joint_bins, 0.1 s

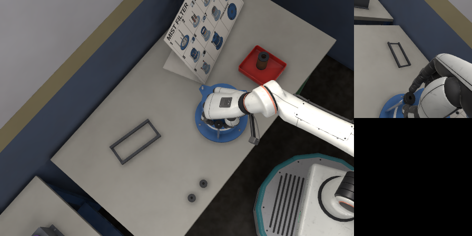R joints 17 -11 109 1 55 -41, 562 -86 1055, 0 0 -100, 100 3 0, 16, tips 21 41 176, 23 93 178, 9 63 99, -14 59 87, -30 57 79. Torso joints 390. Camera 474 298 2308, 18 -27 -95, -95 -29 -9

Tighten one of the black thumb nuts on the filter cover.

128 128 128 128 128 128 18 124 131 128 133 125 128 128 128 128 128 128 128 128 128 128 128
